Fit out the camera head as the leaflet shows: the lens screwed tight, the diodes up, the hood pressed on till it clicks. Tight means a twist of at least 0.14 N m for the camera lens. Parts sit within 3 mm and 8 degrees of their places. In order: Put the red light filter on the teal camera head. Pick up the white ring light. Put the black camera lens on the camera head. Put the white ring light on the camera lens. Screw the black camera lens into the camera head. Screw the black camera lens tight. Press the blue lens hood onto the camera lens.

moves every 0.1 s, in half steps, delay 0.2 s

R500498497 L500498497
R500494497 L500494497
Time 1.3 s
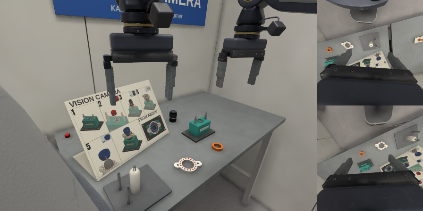C523 R559537372500600500405500468110e613488317 L492536333500600500405500467110e474487258

R500480497e500482500 L501480499e500482500
R501464499e500464500 L501464499e500464500
R501456499e500454500 L501456499e500454500
R500462497e500458500 L500462497e500458500
R500474497e500472500 L500474497e500472500
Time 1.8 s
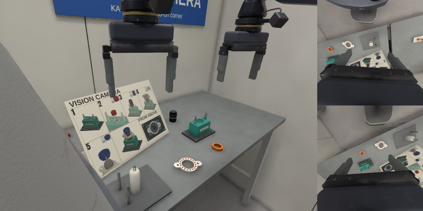C523 R559531373500600500405500468110e613482317 L492530333500600500405500467110e474481258

hold
hold
hold
hold
hold
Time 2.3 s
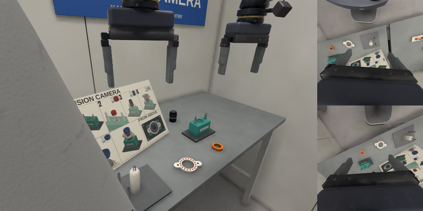C523 R559528372500600500405500468110e613479317 L492527333500600500405500467110e474477258

B506499493
B517496480
B530493464
B542489450
B551487440
B558484431
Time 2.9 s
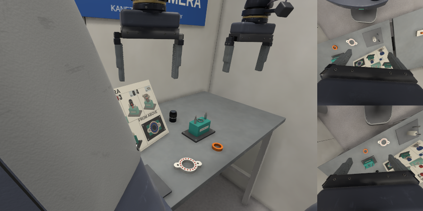C523 R568528382500600500403500477110e617479322 L497527350500600500403500476110e473477276

B560483427
B559483427
B558484430
B550487440
B542490449
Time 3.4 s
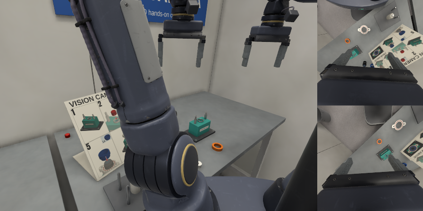C523 R596528405500600500400500500110e628479333 L520527390500600500400500500110e478477319

B530493464
B517496479
hold
hold
hold
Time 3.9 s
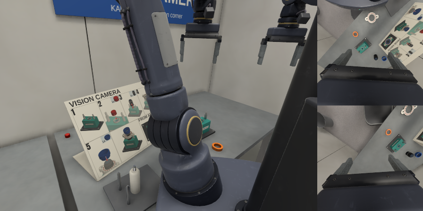C523 R615528415500600500401500514110e638479339 L537527410500600500401500514110e487477349

R500500503
hold
hold
hold
L469504499500496500500
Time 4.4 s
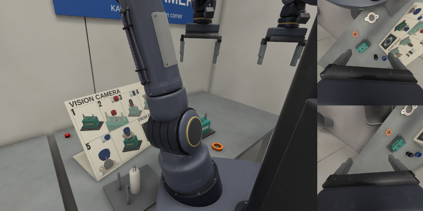C523 R615528414500600500401500514110e638479340 L537527410500600500401500514110e487477350

L438512504503490500500
L409518506503486500500
L399518508503486500500
L392520509503484500500
L395520509503484500500
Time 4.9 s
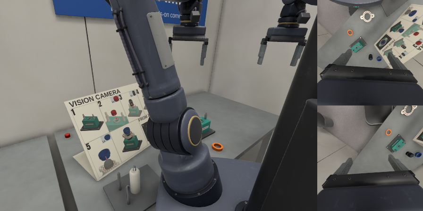C523 R615528414500600500401500514110e638479340 L520530411500600501400500505110e482479342

L394520507503484500500
L391520507504484502500
L392520509504484502500
L394518507504484502500
L394518507504484502500
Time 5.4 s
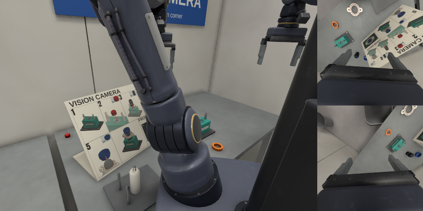C523 R615528414500600500401500514110e638479340 L494535413500600504400500492110e479480335

L392520509504484502500
L394520510503484500500
L395520509501484501500
L394520507503484503500
L397522507503484503500
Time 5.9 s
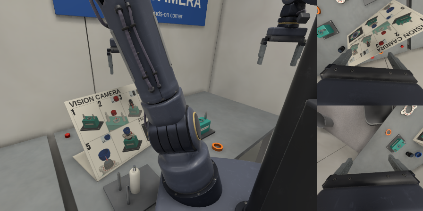C523 R614528414500600500401500514110e638479340 L466541416499600506403501477110e480479335

L397526507504484502500
L402528508504486502500
L402532508504486502500
L405536508503486503500
L411540508503486503500
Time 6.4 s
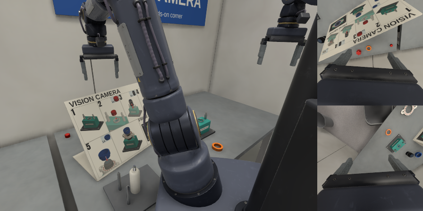C523 R614528414500600500401500514110e638479340 L439548418497600508407501464110e482478346

L412544506503486503500
L416546505503488503500
L419552505504488502500
L425556505504488502500
L432560504501490501500
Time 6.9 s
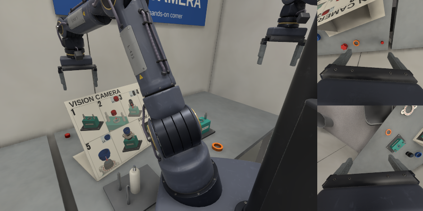C523 R614528414500600500401500514110e638479340 L413561420495599510412500452110e477486369

L439564506501490501500
L443570504503492503500
L452572502503492503500
L460572502501494501500e469548535
L466576502501494501500
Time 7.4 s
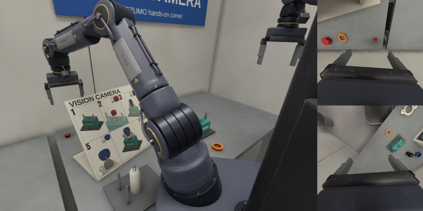C523 R614528414500600500401500514110e638479340 L396579422493599511417500445110e467498380

L469578502
L477578499501496501500
L483578500
L490574498501498501500
L494568500501498501460
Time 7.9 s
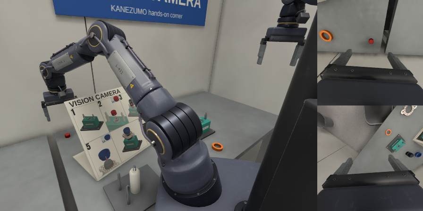C523 R614528414500600500401500514110e638479340 L389601422492599511419500442110e459511387

L499556499501498501460
L499546499500500500460
L500524497500500500500
L500506497500500500460
L503498497500500500461
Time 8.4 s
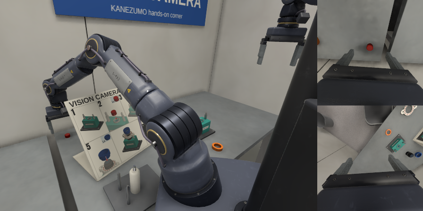C523 R614528414500600500401500514110e638479340 L387615423492599511419500441083e455518389

hold
hold
hold
hold
hold
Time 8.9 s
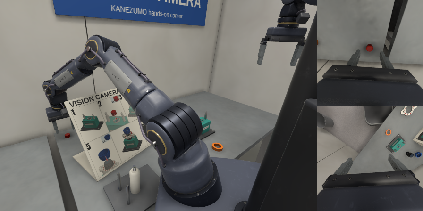C523 R614528414500600500401500514110e638479340 L387615422492599511419500441044e455518389

hold
hold
L503496497
L503494497
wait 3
L504516499
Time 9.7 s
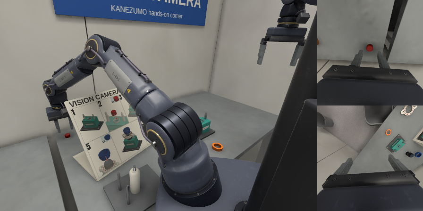C523 R614528414500600500401500514110e638479340 L388614422492599511419500441044e455518389

L504534499
L504540499
L501528499
L503514497
R503500497
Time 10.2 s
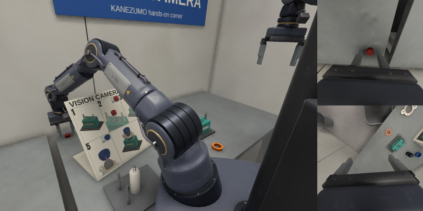C523 R614528414500600500401500514110e638479340 L388622423492599511419500441044e454521391

hold
L501498499501500501460
L501498499501500501460
L501498499501500499460
hold
L501498499500500500460
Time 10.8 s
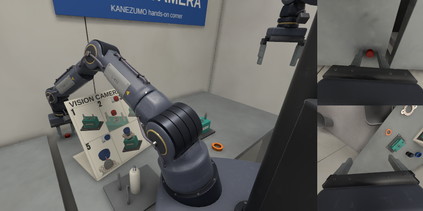C523 R614528414500600500401500514110e638479340 L388622422491599511419500441044e454522391

hold
hold
hold
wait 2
L503464497
L503432497
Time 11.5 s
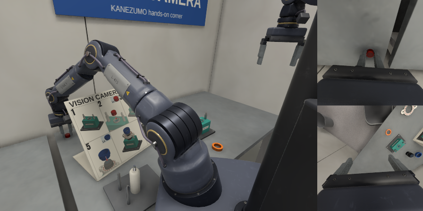C523 R614528414500600500401500514110e638479340 L388622423492599511419500441022e454522391

L506404497
L511396497500502500500e530450488
L516388499500504500500e533446485
L523392501499504499500
L531390501500506500500
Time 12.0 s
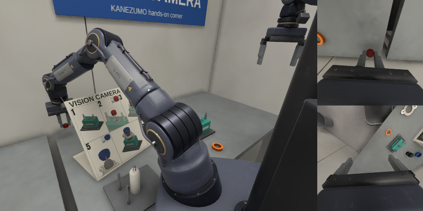C523 R614528414500600500401500514110e638479340 L389602422492599512419500442022e460509387

L540392501500508500500
L551398501500508500500
L559400501499510499500
L568410502499512499500
L573416505500514500500
